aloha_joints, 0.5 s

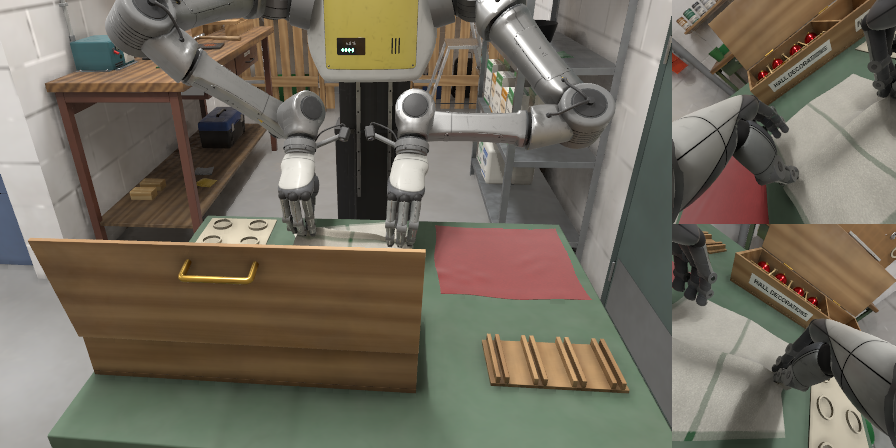R joints 82 45 -123 130 15 -75 136, 511 -103 44, 3 5 -100, 100 -6 3, 0, tips 17 43 135, 26 53 135, 7 53 136, -11 52 132. L joints 42 41 -76 127 10 -88 91, 519 72 48, 3 -5 -100, -100 3 -3, 57, tips 13 -15 134, 25 -88 135, 6 -88 135, -11 -88 131. Torso joints 785. Base. Camera 1416 73 539, -88 -12 -47, -11 99 -3
[0.740, 0.707, -1.332, 2.220, 0.174, -1.541, 1.589, 0.55, 0.013, -0.015, 0.134, 0.025, -0.088, 0.135, 0.006, -0.088, 0.135, -0.011, -0.088, 0.131, 1.424, 0.787, -2.145, 2.277, 0.256, -1.302, 2.378, 0.00, 0.017, 0.043, 0.135, 0.026, 0.053, 0.135, 0.007, 0.053, 0.136, -0.011, 0.052, 0.132, 0.785, 0.000, 0.000, 0.000]

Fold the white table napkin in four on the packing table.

[0.686, 0.651, -1.351, 2.248, 0.106, -1.691, 1.685, 0.44, 0.013, -0.017, 0.134, 0.025, -0.085, 0.136, 0.006, -0.085, 0.135, -0.011, -0.085, 0.131, 1.422, 0.786, -2.146, 2.274, 0.254, -1.301, 2.379, 0.01, 0.023, 0.087, 0.109, 0.018, 0.029, 0.122, 0.005, 0.038, 0.128, -0.011, 0.053, 0.132, 0.786, 0.000, 0.000, 0.000]
